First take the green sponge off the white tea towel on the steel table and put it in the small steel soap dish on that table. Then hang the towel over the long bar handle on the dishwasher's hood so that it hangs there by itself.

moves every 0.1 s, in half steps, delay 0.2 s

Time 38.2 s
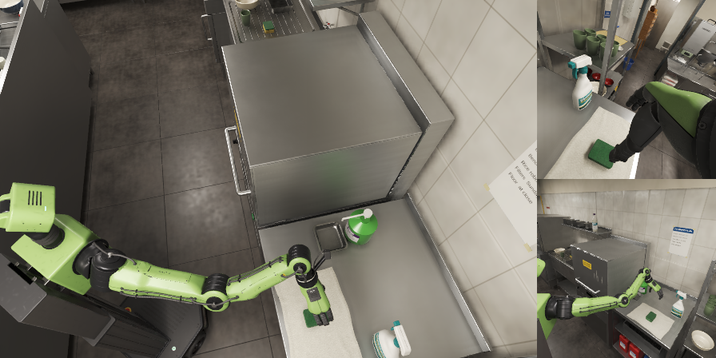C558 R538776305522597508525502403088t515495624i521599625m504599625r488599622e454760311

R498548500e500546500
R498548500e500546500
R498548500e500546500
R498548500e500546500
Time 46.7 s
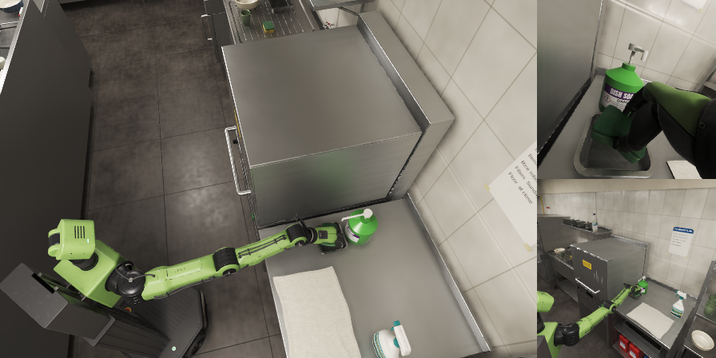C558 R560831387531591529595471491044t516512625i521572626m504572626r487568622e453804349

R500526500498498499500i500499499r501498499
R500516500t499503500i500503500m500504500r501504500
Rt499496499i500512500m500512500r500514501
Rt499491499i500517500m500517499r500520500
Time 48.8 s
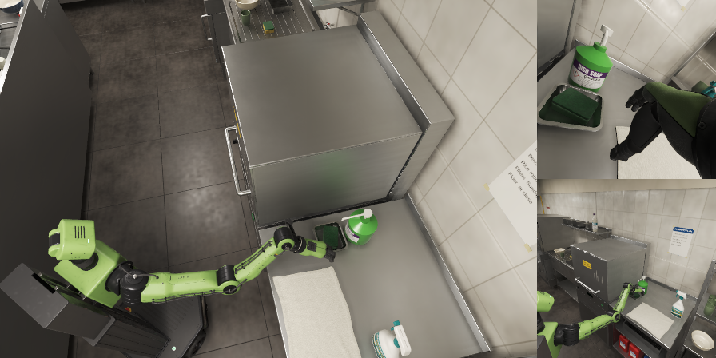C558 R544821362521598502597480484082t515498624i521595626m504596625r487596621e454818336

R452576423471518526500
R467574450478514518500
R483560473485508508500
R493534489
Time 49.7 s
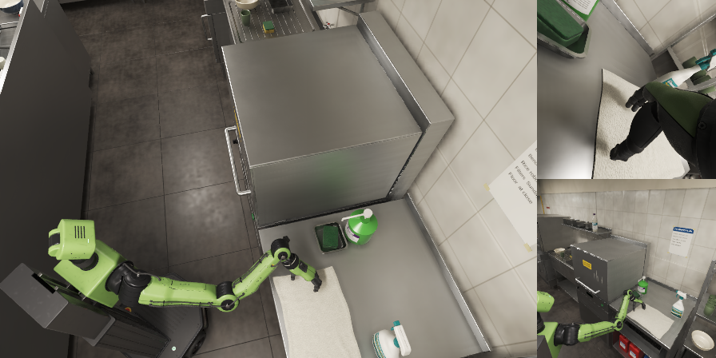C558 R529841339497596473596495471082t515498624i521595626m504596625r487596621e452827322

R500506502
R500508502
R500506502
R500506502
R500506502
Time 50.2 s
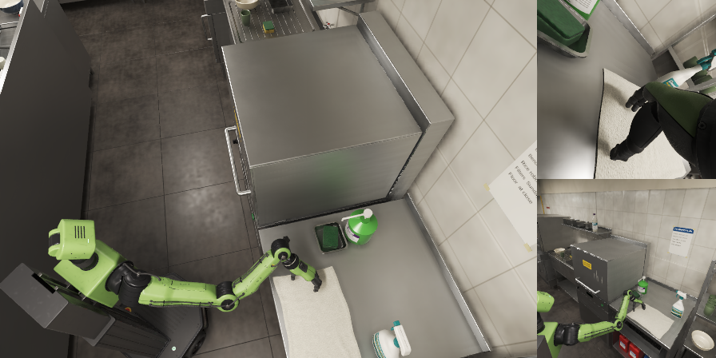C558 R529842340497596473596495471082t515498624i521595626m504596625r487596621e451828322

R500508502
R500508502
R502508500
R502508500
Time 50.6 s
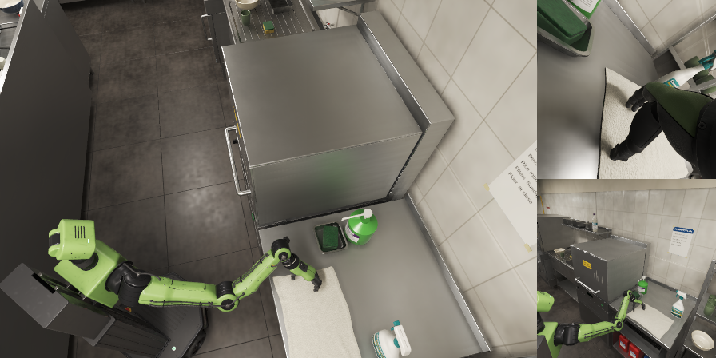C558 R530844340497596473596495471082t515498624i521595626m504596625r487596621e451828323

R500508502
R500508502t501501501
Rt502501501
R502508500
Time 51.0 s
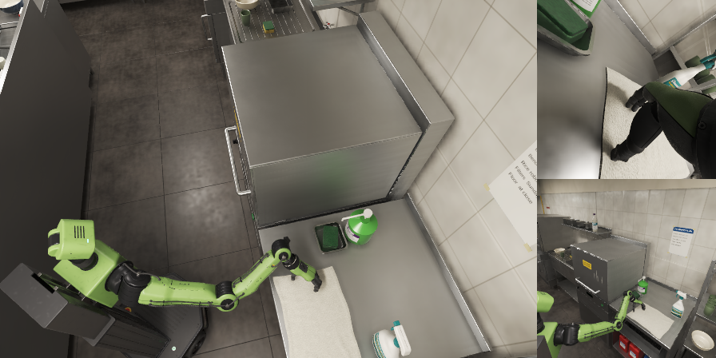C558 R530845340496596473596496471082t514498624i521595626m504596625r487596621e451829323

Rt503500500
Rm500499500r500497500
Rt502505501i500497500m500498500r500494500
Rt502511501i500494501m500496500
Rt502515501i500492501m500495500r500496500
Rt503530499i500484501m501491500
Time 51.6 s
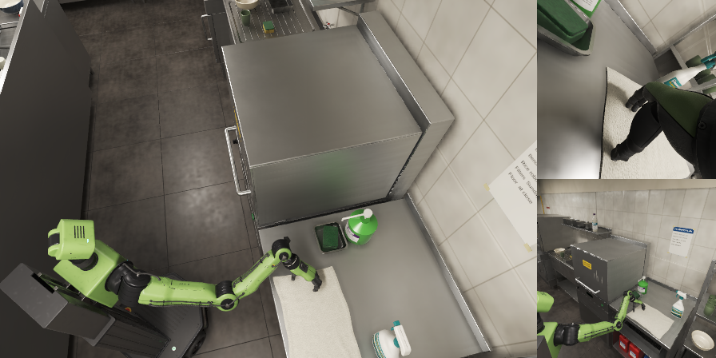C558 R530845340496596474596496471081t513498624i521595626m504595625r487593621e451828323

R502510500t505544492i500475498m501486499r500497500
Rt506543489i500474496m500485498r500495500
Rt506537483i500471491m500477496r500487500
Rt503522488i500476492m500479496r500480500
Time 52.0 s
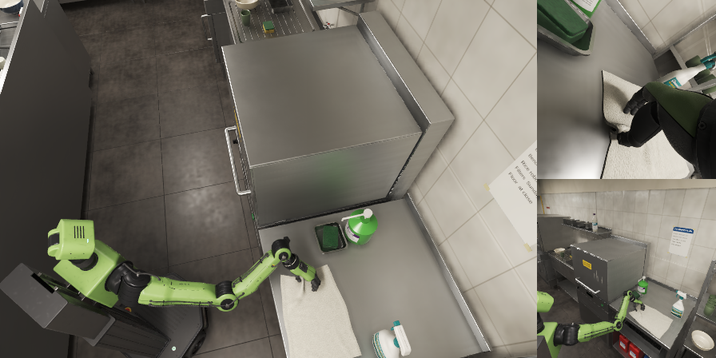C558 R530845340496596474596496471041t514525624i520579626m504585625r487589621e451829323

Rt502515492m500483497r500481500
Rt502515492i500479493m500490498r500486500
Rt502517491i500478493m500491499r500492500
Rt502518490i499477492m501491498r500494500
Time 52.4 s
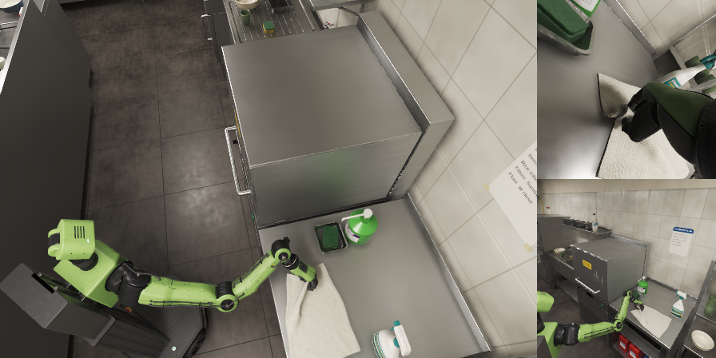C558 R530845340497596473596495471000t518549616i520564623m504562622r487570622e451829323

Rt502520489i498476491m501490497r500495500
Rt502522487i498475490m501490496r500496500
Ri500474490m500490496r500496500
Rt503523486i501474489m500489496
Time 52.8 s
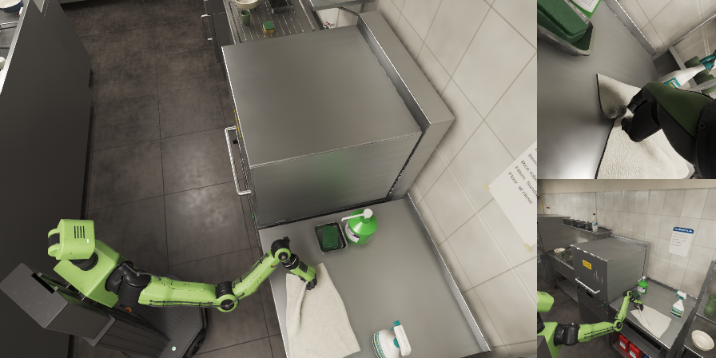C558 R530845340497596473596495471000t518548617i520563624m504559623r487560622e451829323

Ri499474489r500498500
Rt502525486i499473489m501489496r500498500
Ri499473488
Rt501526485i496472488m501491496r500498500
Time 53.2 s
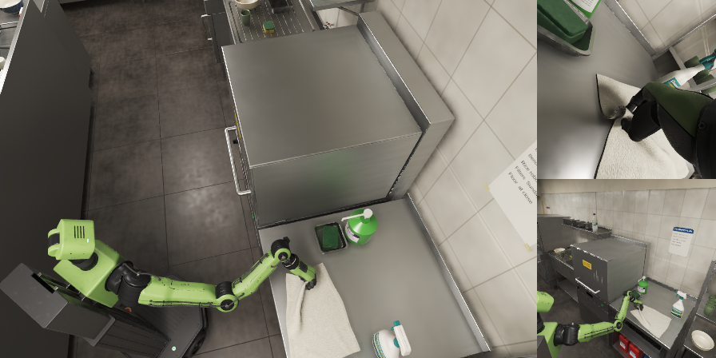C558 R530845340498596473596494471000t519548618i523562625m503556623r487556622e451829322

Rt502526484m501490495r500497500
Ri498471487
Rt502527483i498470487m502489495
hold
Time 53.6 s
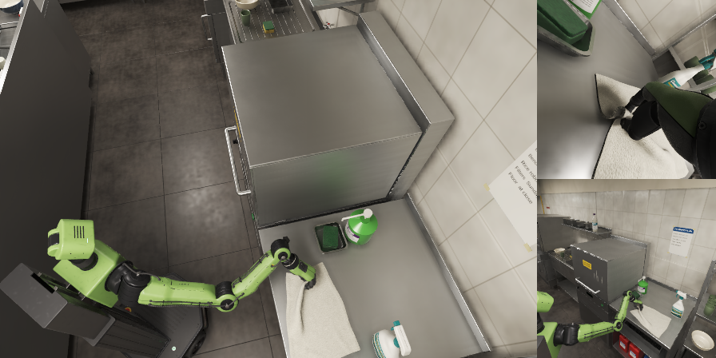C558 R530844340498596473596494471000t519549619i522562626m503555624r487554622e451829323

hold
Ri499470486r500499500
Rt503528482i499469486m501489494
R502508500t502526484i499471487m501489495
R502490500502500501500t501520490i499475490m500492496
R502464500504502499500t499515494i499479492m500493497
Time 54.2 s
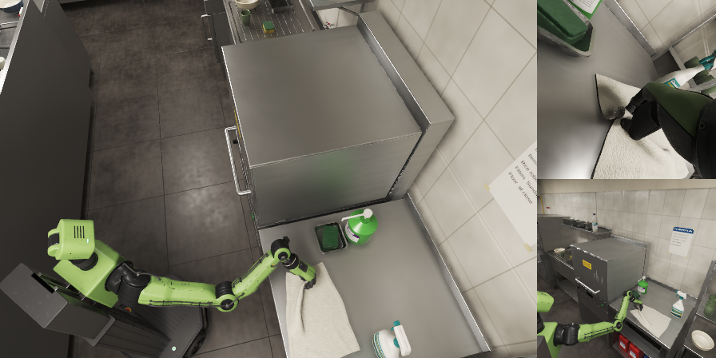C558 R530844340498596473596494471000t519548619i521562626m504555624r487552622e451829323

R500426498508502492500t499512495i500480493m500494497r500499500
R496394499511502485500t499509496i502481494m501495498
R487376505512496481500t497508497i500482494
R478374512509492479500t497507497m500496498
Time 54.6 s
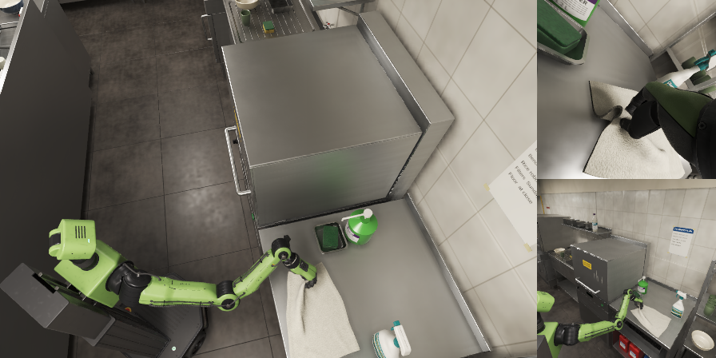C558 R530840340498597475595494471000t519548620i520563627m504554625r487552622e452826323

R466376521507488478500t497506498i499484495
R453380528506484476500m500497498
R441386537504478474500t496505498
R434394543503476472500r500499500
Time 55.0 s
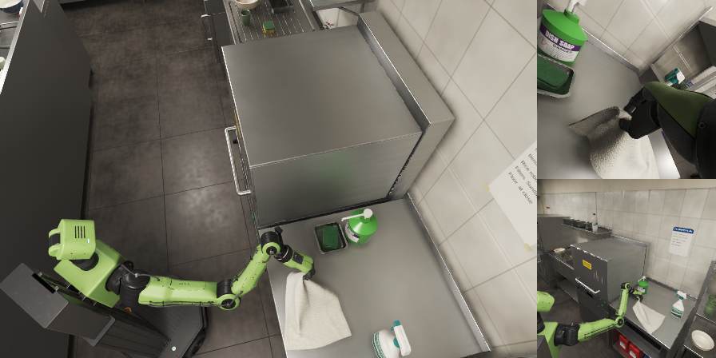C558 R527811343515598484595481474000t520547621i522562627m504554625r487551622e454819323

R428400549501472469500
R422406552500470465500i500485495
R414418559497466462500t497504499
R405434565494464460500
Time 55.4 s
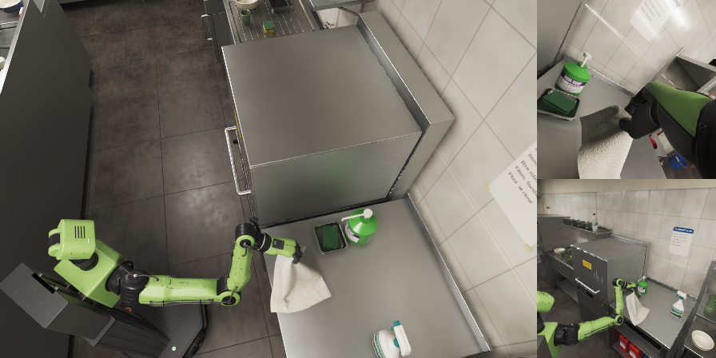C558 R516791350534593490593465487000t520547621i521562627m504553624r487551622e455816326

R396456571492462461500
R391474575491462463500
R389486575494460468500
R389492575499460471500
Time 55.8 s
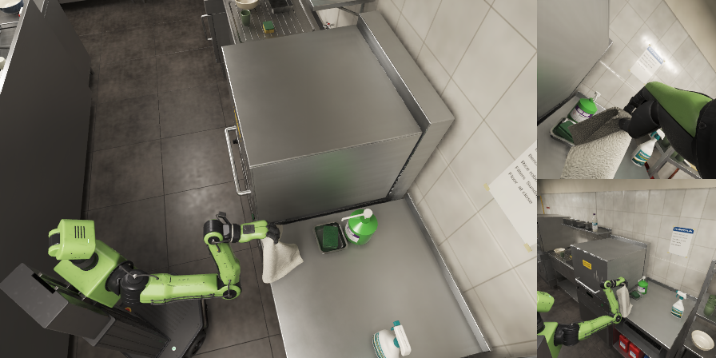C558 R498774363561580499579440511000t521547621i522562627m504553624r487550622e454818332

R389494577505460478500
R394490578508458484500
R401478584507458488500
R411464590504458491500
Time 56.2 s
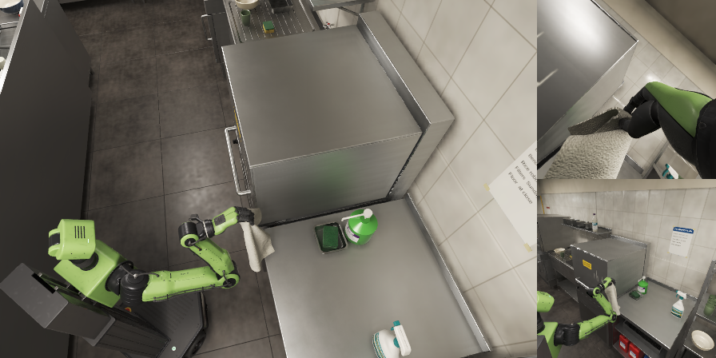C558 R476771379576563516557424532000t521547621i522562627m504552624r487550622e450825346

R423444589498460492500
R433426587491464490500
R445410586477466483500
R458404587463470474500
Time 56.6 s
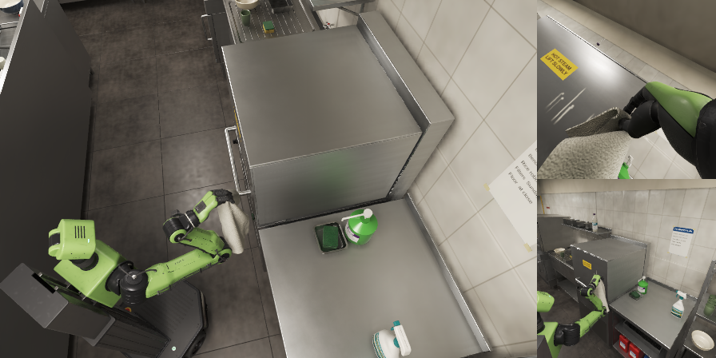C558 R457765397572556541539419543000t521547621i522562627m504552624r487550622e439822371

R473406581451474467500
R487410573443478463500
R499418564438480460500
R509430560438480460500
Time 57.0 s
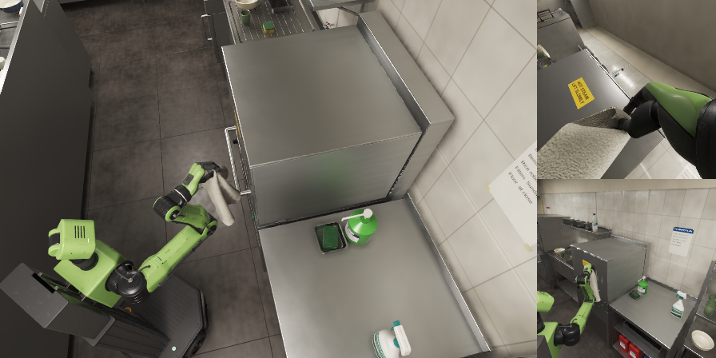C558 R447746415570555546516426566000t522547621i522562627m504551624r487550622e426802391

R514448558439480464500
R519464561438478468500
R531484568443478471500t495505498
R545498575448480474500
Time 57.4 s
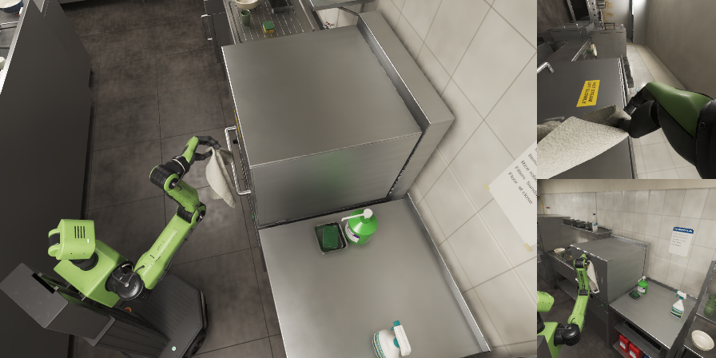C558 R448729429580552531485467593000t522546621i522562627m504551623r487550622e418780394

R555508581461482477500
R556510585474486480500
R534514588486488485500
R506518591494490491500
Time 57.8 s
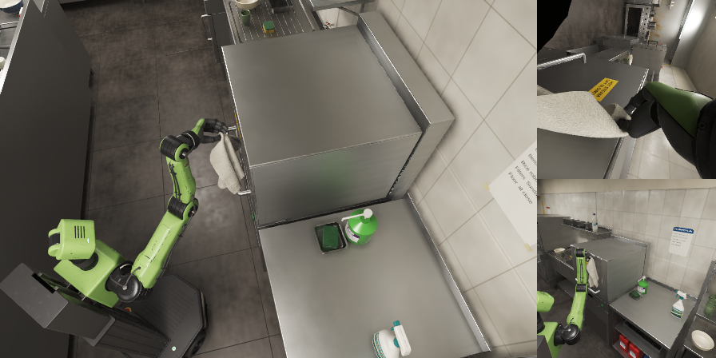C558 R456726444585546524469508595000t522546621i522562627m504551623r487550622e414767392

R487524590499490494500
R484532584501492498500
R490538560499496504500
R496542534494500510500
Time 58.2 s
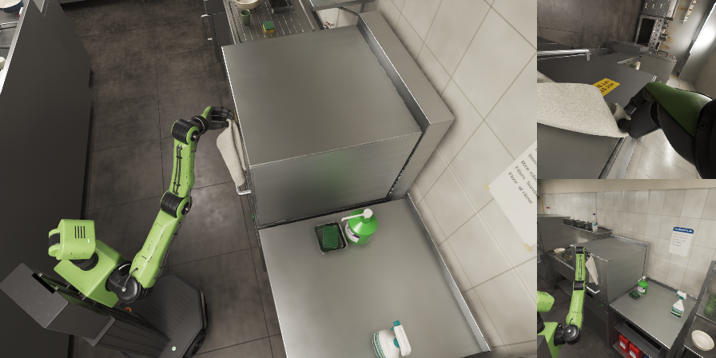C558 R459729462586542528462518591000t522546621i522562627m504551623r487550622e409760391

R499530513496502507500
hold
R500504502
hold
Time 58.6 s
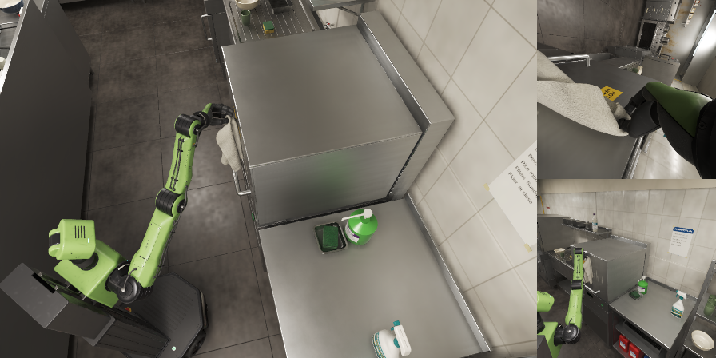C558 R458736471584546528460519590000t522546621i522562627m504551623r487550622e407758392

hold
hold
hold
hold
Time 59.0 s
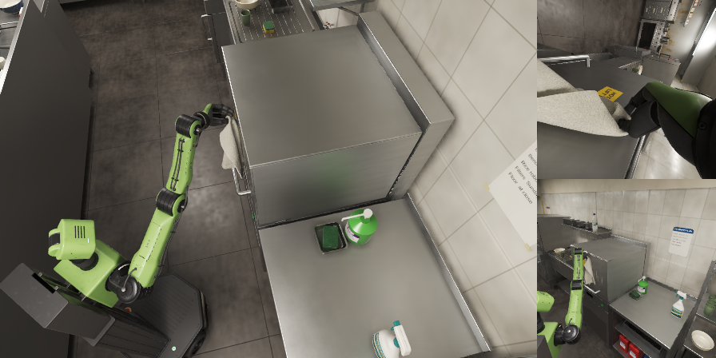C558 R458737471584546528460518590000t522546621i522562627m504551623r487550622e407759392

R498502499
hold
hold
R500500500
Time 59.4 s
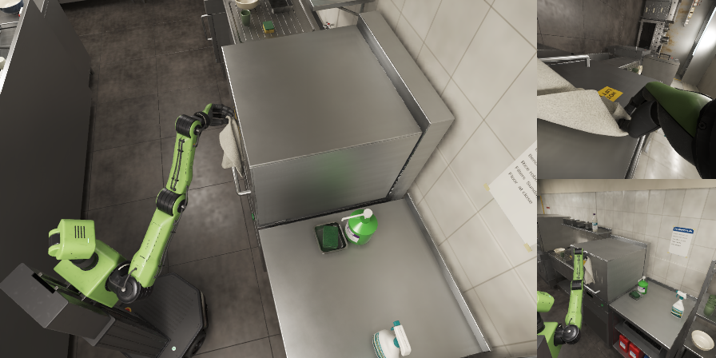C558 R458737471584546528460518590000t522546621i522562627m504551623r487550622e407759392

hold
hold
hold
hold
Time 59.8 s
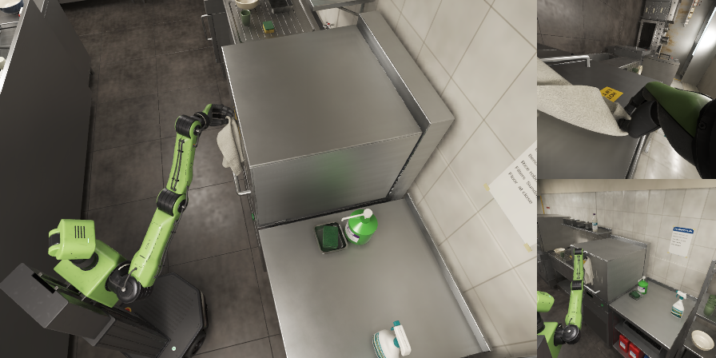C558 R458737471584546528460518590000t522546621i522562627m504551623r487550622e407759392

hold
hold
hold
hold
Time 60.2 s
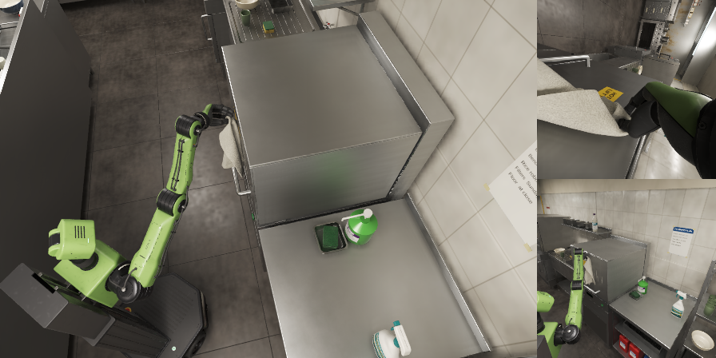C558 R458737471584546528460518590000t522546621i522562627m504551623r487550622e407759392

hold
hold
hold
hold
